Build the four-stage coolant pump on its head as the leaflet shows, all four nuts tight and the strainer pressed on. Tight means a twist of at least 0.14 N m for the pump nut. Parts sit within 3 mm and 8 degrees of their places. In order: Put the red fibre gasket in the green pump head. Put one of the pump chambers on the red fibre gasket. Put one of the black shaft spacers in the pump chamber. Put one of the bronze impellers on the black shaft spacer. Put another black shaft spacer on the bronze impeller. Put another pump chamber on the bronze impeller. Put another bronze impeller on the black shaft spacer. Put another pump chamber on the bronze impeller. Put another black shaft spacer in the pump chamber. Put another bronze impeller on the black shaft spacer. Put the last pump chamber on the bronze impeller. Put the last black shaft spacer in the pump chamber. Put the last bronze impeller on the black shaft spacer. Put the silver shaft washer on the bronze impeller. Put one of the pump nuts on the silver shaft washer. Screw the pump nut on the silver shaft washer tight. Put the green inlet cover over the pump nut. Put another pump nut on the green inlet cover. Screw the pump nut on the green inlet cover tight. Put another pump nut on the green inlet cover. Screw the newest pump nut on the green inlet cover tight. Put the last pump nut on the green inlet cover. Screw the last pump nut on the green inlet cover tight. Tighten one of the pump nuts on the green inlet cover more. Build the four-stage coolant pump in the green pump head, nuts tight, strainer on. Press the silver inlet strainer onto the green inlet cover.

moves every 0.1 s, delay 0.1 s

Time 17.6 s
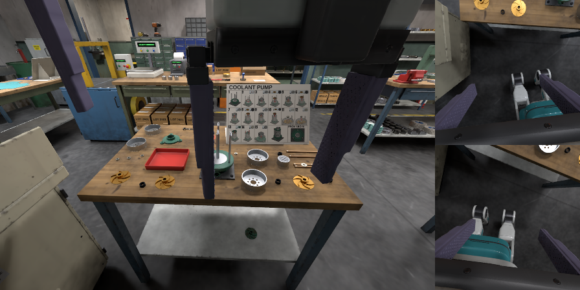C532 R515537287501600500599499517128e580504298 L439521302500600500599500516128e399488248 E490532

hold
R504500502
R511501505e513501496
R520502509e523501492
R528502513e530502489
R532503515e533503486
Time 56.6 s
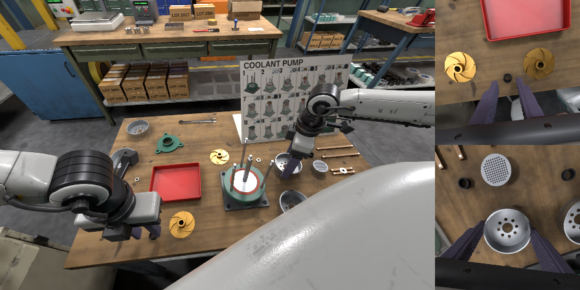C549 R561624333500600499459500409090e623539294 L456617278500600500599500510036e401506251 E471549

hold
R500500500500500500495
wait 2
R501492500
R501483501
R500473501
R499466500
R499464500
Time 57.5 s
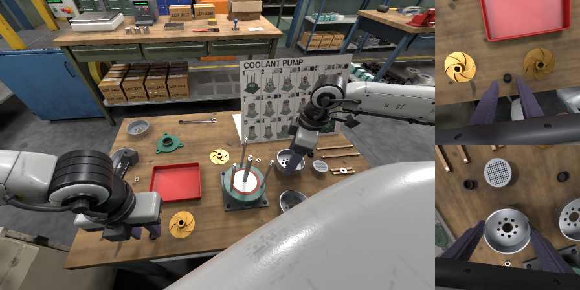C549 R562617334500600499459499409090e624540292 L456617278500600500599500510036e401506251 E471549

R499465500
R499465500
R499465500
R500465500
R500464500
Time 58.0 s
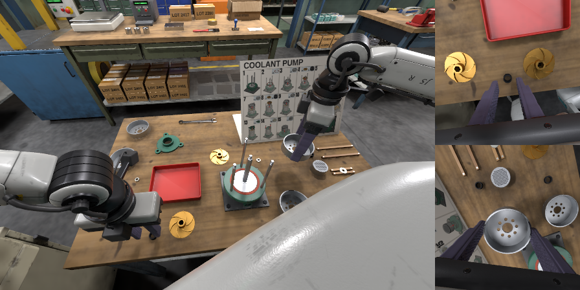C549 R561596333500600499459499409090e623538293 L456617278500600500599500510036e401506251 E471549

R500464500
R499466500
R495470498
R490475495
R485482492
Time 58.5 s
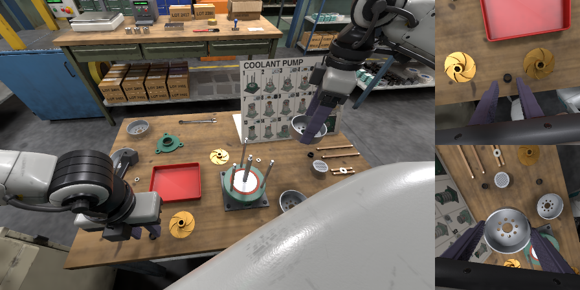C549 R560577333500600499459499409090e620534297 L456617278500600500599500510036e401506251 E471549

R480488490
R474493487
R470498485
R468500484e486484515
R468500484
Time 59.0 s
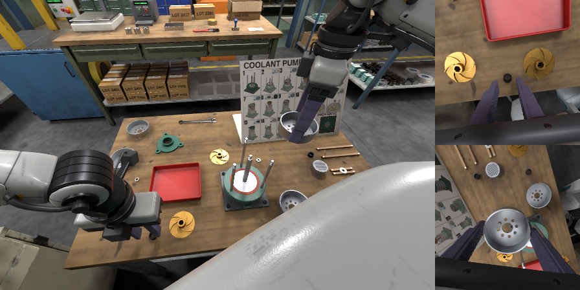C549 R548573327501600500459500409090e615529304 L456617278500600500599500510036e401506251 E471549

R469499484
R469500484
R469500484
R470500484
R472500485
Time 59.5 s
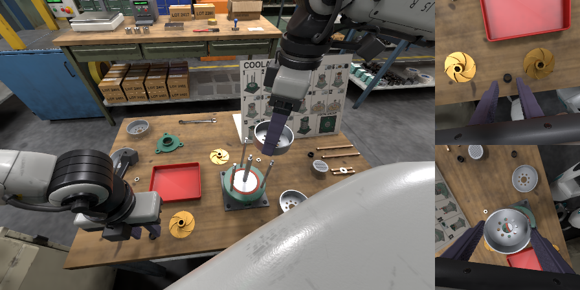C549 R529573317501600500459500409090e601518315 L456617278500600500599500510036e401506251 E471549

R476500487
R485503492
R494507497
R499505500
R500501500
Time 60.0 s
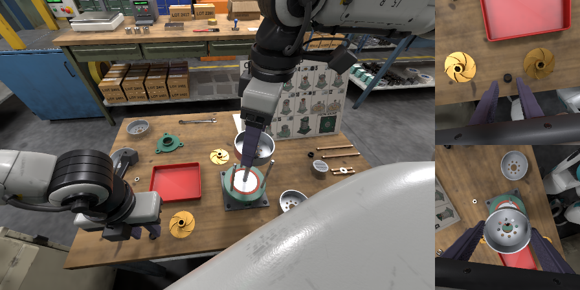C549 R521575313500600500459500409090e595515319 L456617278500600500599500510036e401506251 E471549

hold
hold
R500504500e501499499
R500510501
R500516501
R500520501
